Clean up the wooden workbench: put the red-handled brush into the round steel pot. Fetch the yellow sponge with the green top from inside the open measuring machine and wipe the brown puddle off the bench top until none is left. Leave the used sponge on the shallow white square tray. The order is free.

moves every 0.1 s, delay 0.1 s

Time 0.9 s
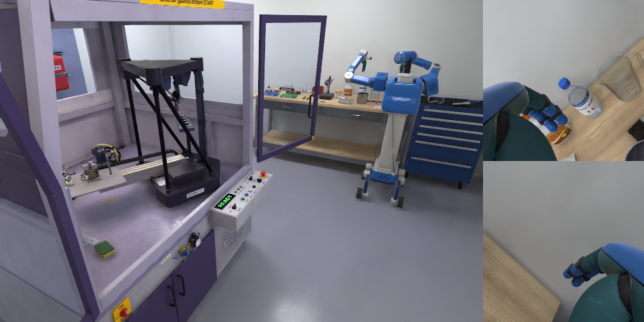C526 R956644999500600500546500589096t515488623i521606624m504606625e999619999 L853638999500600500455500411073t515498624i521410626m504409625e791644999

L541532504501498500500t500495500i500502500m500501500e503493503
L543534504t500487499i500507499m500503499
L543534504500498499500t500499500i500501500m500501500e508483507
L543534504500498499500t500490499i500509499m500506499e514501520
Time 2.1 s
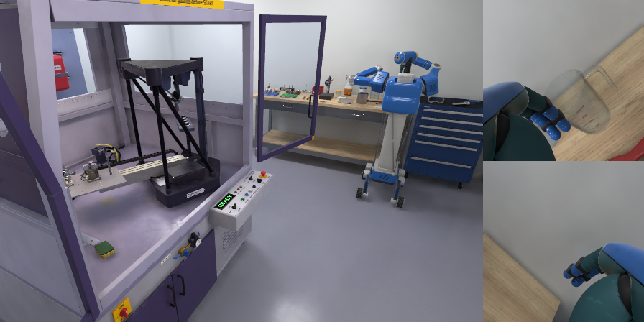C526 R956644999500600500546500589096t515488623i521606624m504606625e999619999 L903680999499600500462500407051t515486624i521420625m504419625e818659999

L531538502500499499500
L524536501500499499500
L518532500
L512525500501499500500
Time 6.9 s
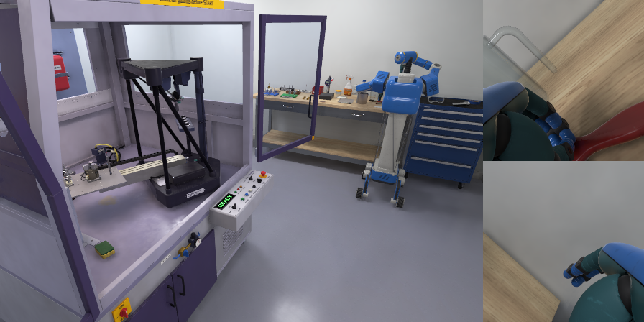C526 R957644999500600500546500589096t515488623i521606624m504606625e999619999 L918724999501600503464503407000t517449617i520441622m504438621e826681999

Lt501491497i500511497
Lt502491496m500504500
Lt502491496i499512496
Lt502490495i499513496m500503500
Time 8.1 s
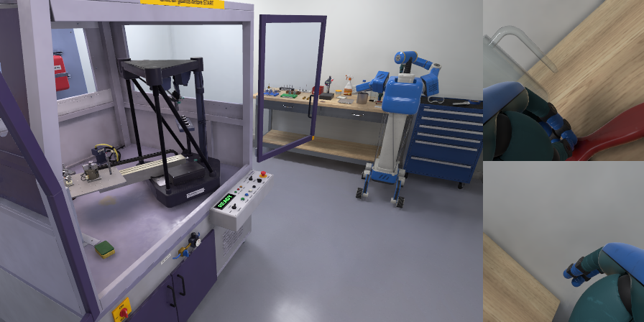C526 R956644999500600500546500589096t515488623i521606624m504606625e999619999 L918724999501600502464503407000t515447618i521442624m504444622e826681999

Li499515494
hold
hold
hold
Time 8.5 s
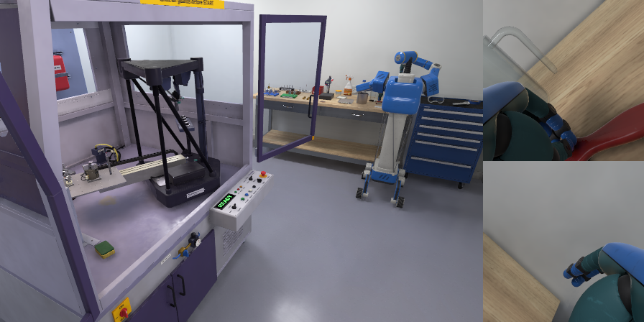C526 R957644999500600500546500589096t515488623i521606624m504606625e999619999 L918724999501600502464503407000t515448618i521442624m504445622e826681999

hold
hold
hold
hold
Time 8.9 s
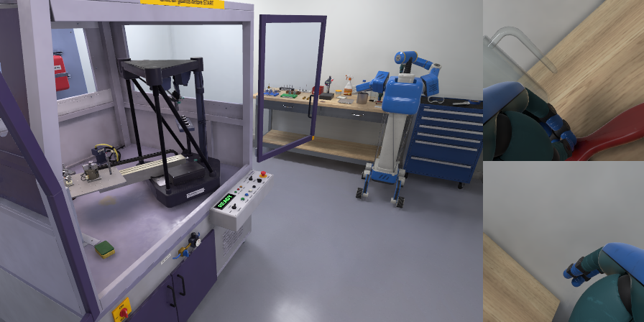C526 R957644999500600500546500589096t515488623i521606624m504606625e999619999 L918724999501600502464503407000t515448618i521442624m504445622e826681999

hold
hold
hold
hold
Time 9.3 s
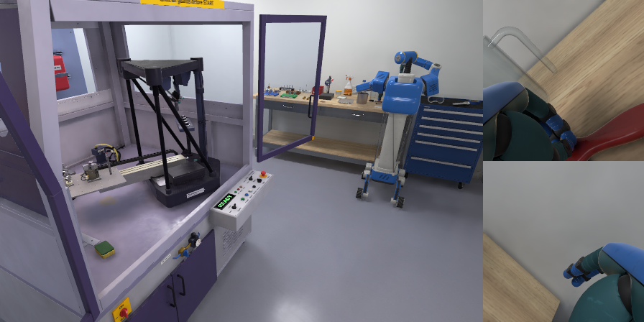C526 R957644999500600500546500589096t515488623i521606624m504606625e999619999 L918724999501600502464503407000t515448618i521442624m504445622e826681999

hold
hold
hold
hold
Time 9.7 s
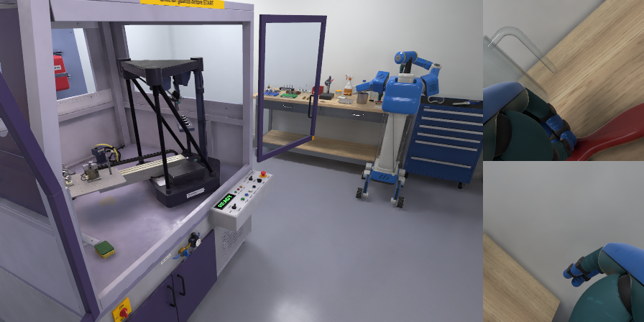C526 R957644999500600500546500589096t515488623i521606624m504606625e999619999 L918724999501600502464503407000t515448618i521442624m504445622e826681999

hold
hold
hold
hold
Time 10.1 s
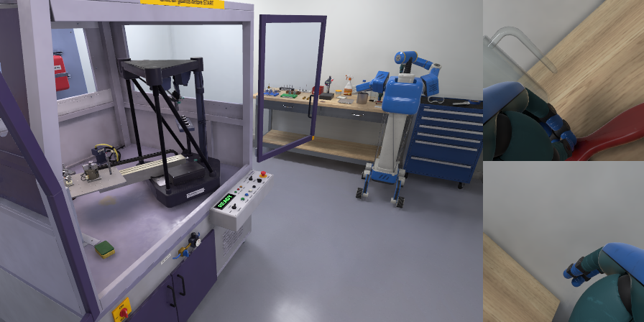C526 R957644999500600500546500589096t515488623i521606624m504606625e999619999 L918724999501600502464503407000t515448618i521442624m504445622e826681999

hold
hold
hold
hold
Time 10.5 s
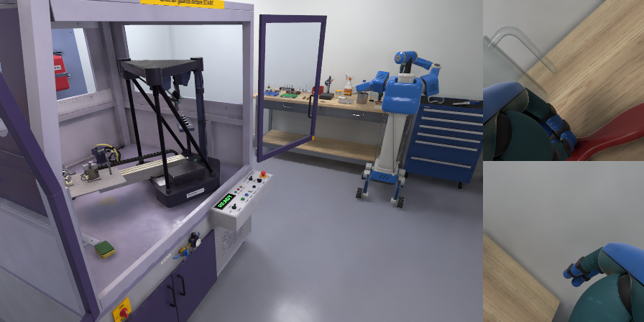C526 R957644999500600500546500589096t515488623i521606624m504606625e999619999 L918724999501600502464503407000t515448618i521442624m504445622e826681999

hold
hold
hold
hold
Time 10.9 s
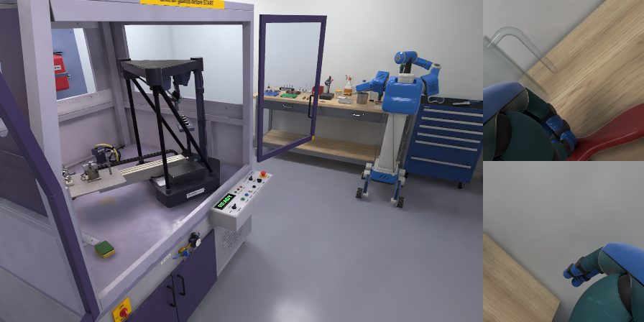C526 R957644999500600500546500589096t515488623i521606624m504606625e999619999 L918724999501600502464503407000t515448618i521442624m504445622e826681999

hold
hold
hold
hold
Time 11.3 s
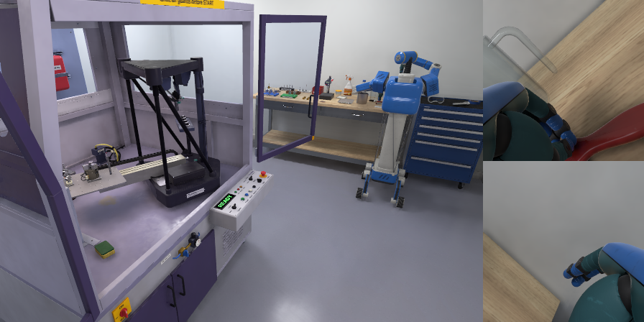C526 R957644999500600500546500589096t515488623i521606624m504606625e999619999 L918724999501600502464503407000t515448618i521442624m504445622e826681999

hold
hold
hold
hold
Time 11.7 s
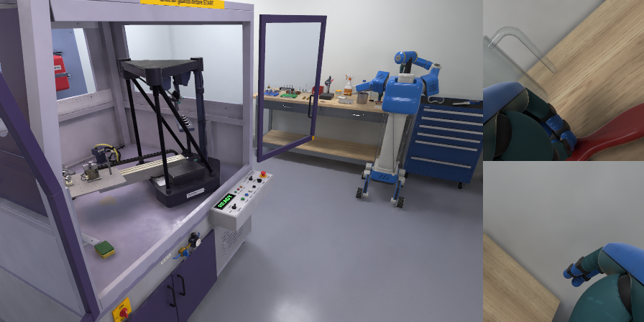C526 R957644999500600500546500589096t515488623i521606624m504606625e999619999 L918724999501600502464503407000t515448618i521442624m504445622e826681999

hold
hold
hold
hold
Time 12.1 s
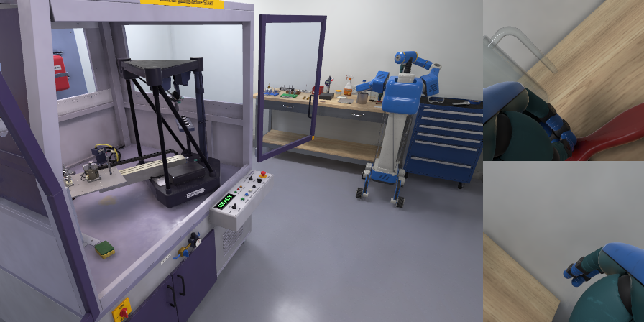C526 R957644999500600500546500589096t515488623i521606624m504606625e999619999 L918724999501600502464503407000t515448618i521442624m504445622e826681999

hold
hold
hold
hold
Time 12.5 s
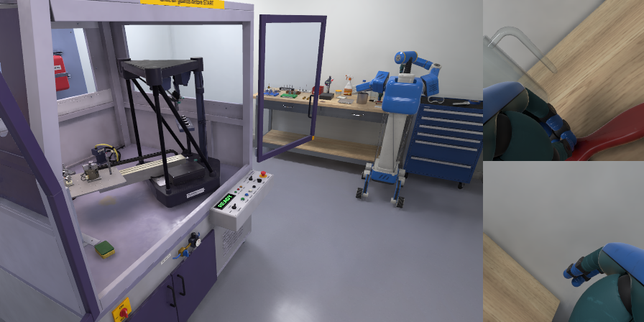C526 R957644999500600500546500589096t515488623i521606624m504606625e999619999 L918724999501600502464503407000t515448618i521442624m504445622e826681999

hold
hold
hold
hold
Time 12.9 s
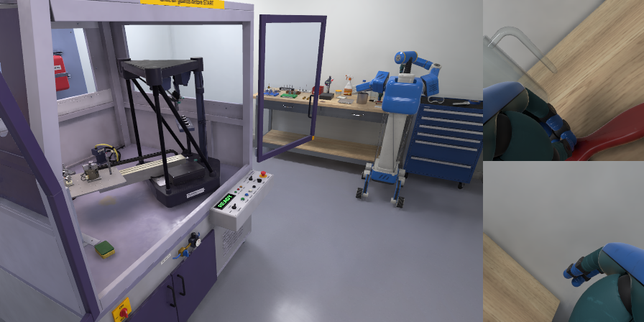C526 R957644999500600500546500589096t515488623i521606624m504606625e999619999 L918724999501600502464503407000t515448618i521442624m504445622e826681999

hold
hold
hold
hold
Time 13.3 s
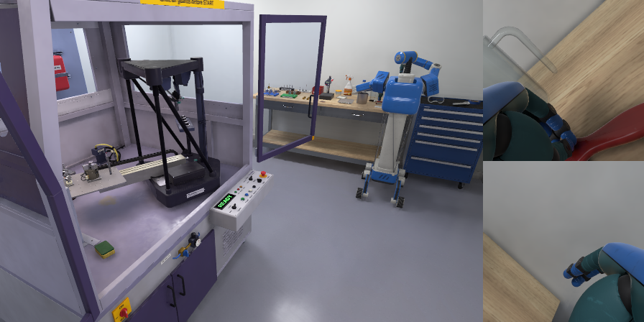C526 R957644999500600500546500589096t515488623i521606624m504606625e999619999 L918724999501600502464503407000t515448618i521442624m504445622e826681999

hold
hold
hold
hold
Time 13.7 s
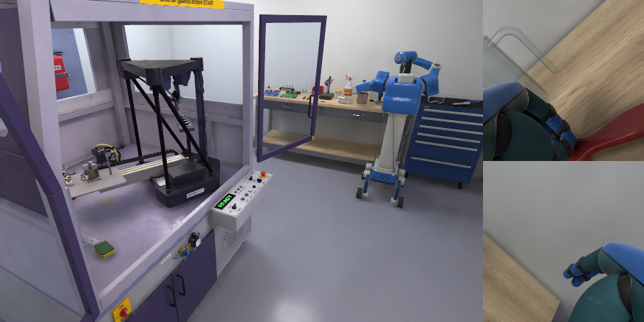C526 R957644999500600500546500589096t515488623i521606624m504606625e999619999 L918724999501600502464503407000t515448618i521442624m504445622e826681999

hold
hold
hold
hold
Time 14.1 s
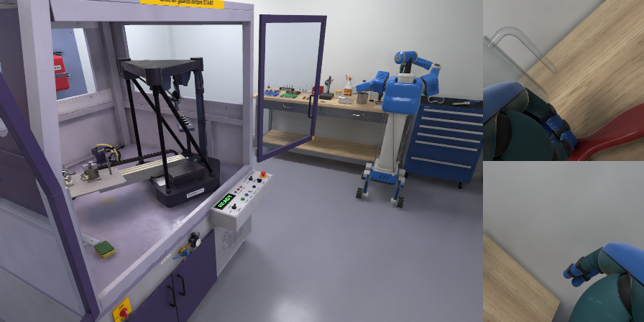C526 R957644999500600500546500589096t515488623i521606624m504606625e999619999 L918724999501600502464503407000t515448618i521442624m504445622e826681999

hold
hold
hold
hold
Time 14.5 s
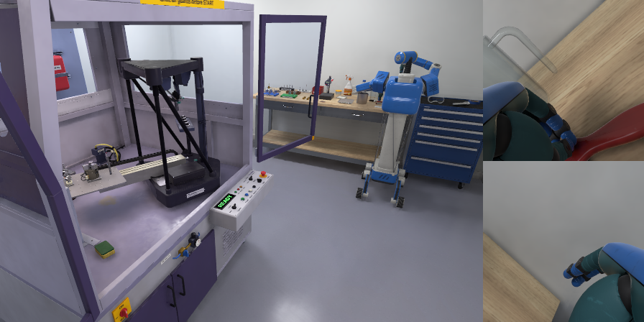C526 R957644999500600500546500589096t515488623i521606624m504606625e999619999 L918724999501600502464503407000t515448618i521442624m504445622e826681999

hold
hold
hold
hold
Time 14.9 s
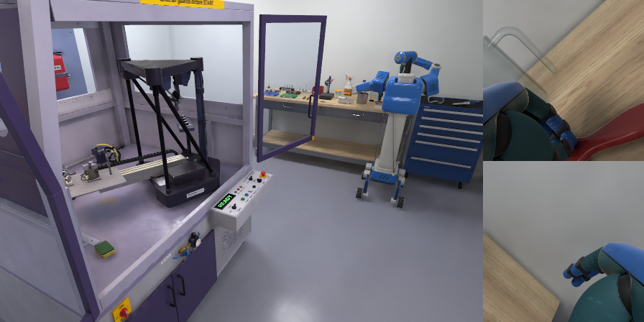C526 R957644999500600500546500589096t515488623i521606624m504606625e999619999 L918724999501600502464503407000t515448618i521442624m504445622e826681999

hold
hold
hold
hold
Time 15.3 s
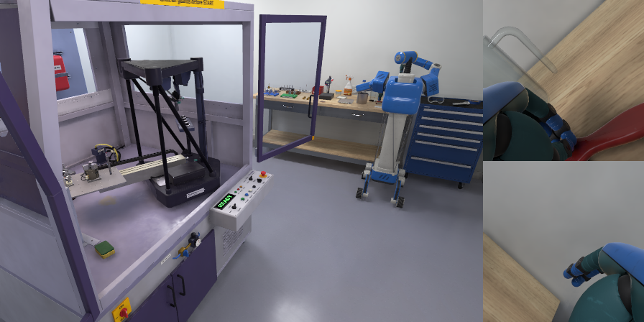C526 R957644999500600500546500589096t515488623i521606624m504606625e999619999 L918724999501600502464503407000t515448618i521442624m504445622e826681999

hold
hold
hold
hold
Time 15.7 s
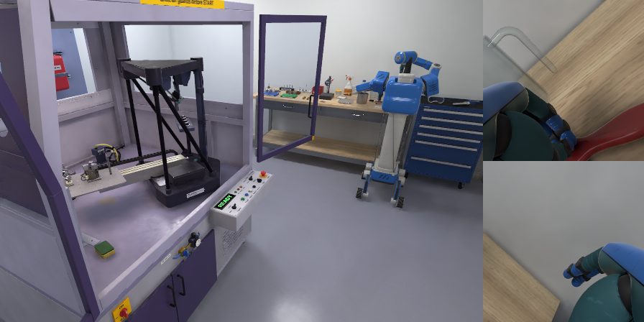C526 R957644999500600500546500589096t515488623i521606624m504606625e999619999 L918724999501600502464503407000t515448618i521442624m504445622e826681999

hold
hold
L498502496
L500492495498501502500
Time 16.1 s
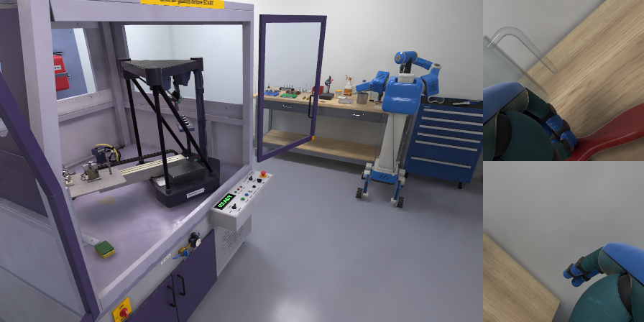C526 R957644999500600500546500589096t515488623i521606624m504606625e999619999 L918724999501600502464503407000t515447618i521442624m504445622e825681999

L508483492498505502500t502500500i500507498m500496501
L518477488499509501500t500522505i500491501m500486502
L522483483499512501500t500538506i500483501m500481502
L522491482499512501500t500533505i500483501m500484502
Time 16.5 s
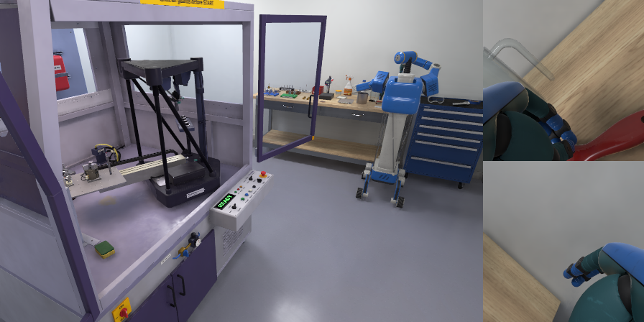C526 R956644999500600499546501589096t515488623i521606624m504606625e999619999 L921718999499600500456500410006t516458621i521438624m504436624e829679999

L519497485499510501500t500522501i500486500m500487501
L514499490499507501500
L508499494i500496500m500496500
L503499497500502500500
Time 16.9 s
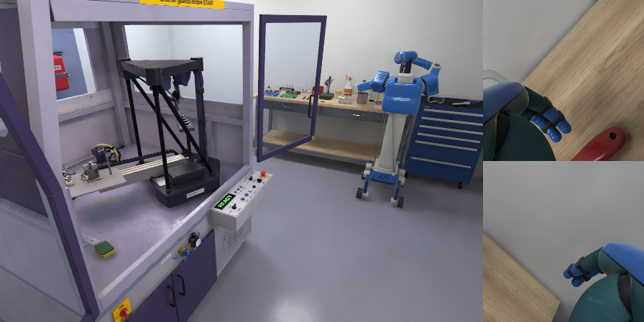C526 R957644999500600500546500589096t515488623i521606624m504606625e999619999 L928717999498600499446498416050t515486624i521421625m504420625e833679999

hold
hold
hold
L501504498501502499500
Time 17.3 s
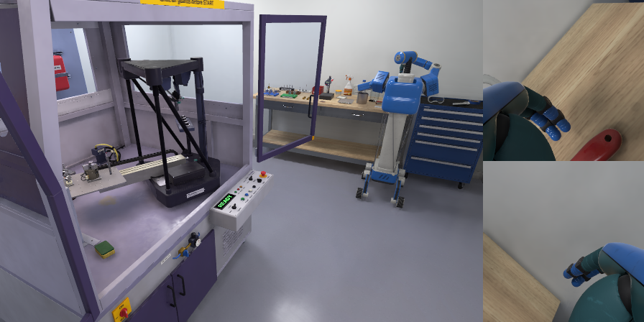C526 R956644999500600500546500589096t515488623i521606624m504606625e999619999 L928718999498600499445498417052t515487624i521420625m504420625e833679999

L502510498501504498500
L502515498501504498500
L501516499501503499500
L501515498
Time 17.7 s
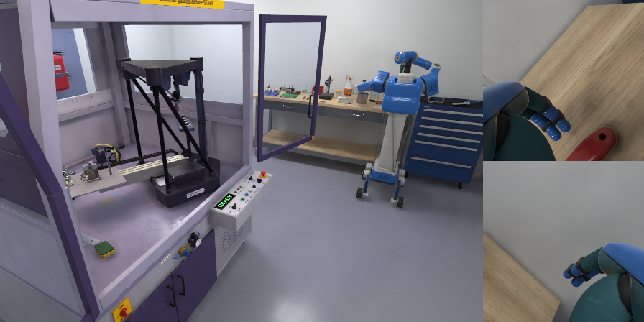C526 R956644999500600500546500589096t515488623i521606624m504606625e999619999 L929722999500600500441500419052t515487624i521420625m504420625e831682999

L501512498
L501507498
hold
hold
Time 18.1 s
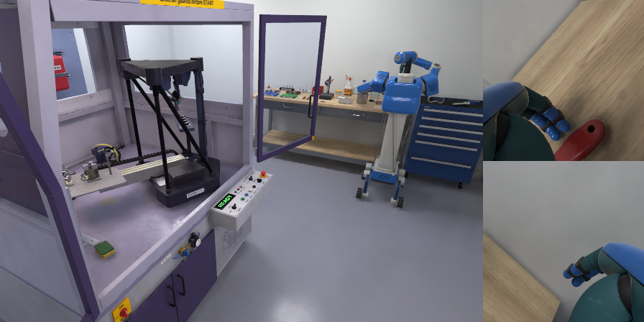C526 R957644999500600499546500589096t515488623i521606624m504606625e999619999 L929727999500600500440500420052t515487624i521420625m504420625e831684999

Lt500494500i500505500m500505500
hold
Lt500494500i500505500m500505500
Lt500496500i500504500m500505500
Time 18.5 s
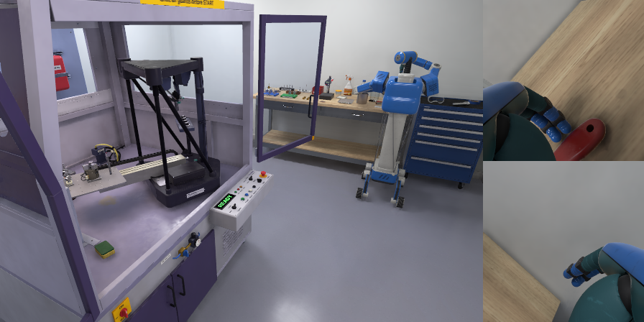C526 R956644999500600500546500589096t515488623i521606624m504606625e999619999 L929727999500600500440500420043t516482624i521424625m504424625e831684999

Lt500497500i500504500m500505500
Lt499497500i500504500m500505500
Lt499497500i500504500m500505500
Lt500497500i500504500m500505500
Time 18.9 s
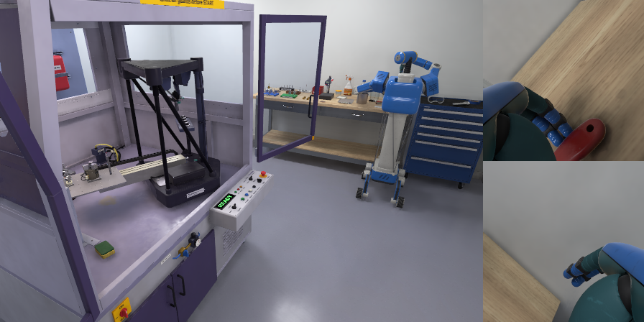C526 R957644999500600500546500589096t515488623i521606624m504606625e999619999 L929727999500600500440500420034t515479624i521429625m504430625e831684999

Lt500496500i500504500m500505500
Lt500496500i500504500m500505500
Lt500496500i500504500m500505500
Lt500501500i500504500m500499500
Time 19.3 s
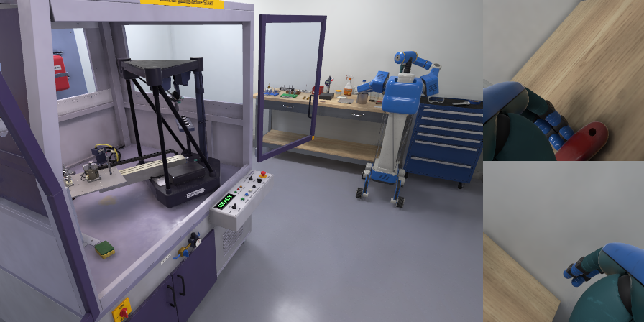C526 R957644999500600500546500589096t515488623i521606624m504606625e999619999 L929727999500600500440500420026t515476624i521433625m504435626e831684999

L500499499t501490498i500505499m500503499
Lt502478494i500511496m500507497
Lt503469489i500517494m501510496
Lt503471490i499517494
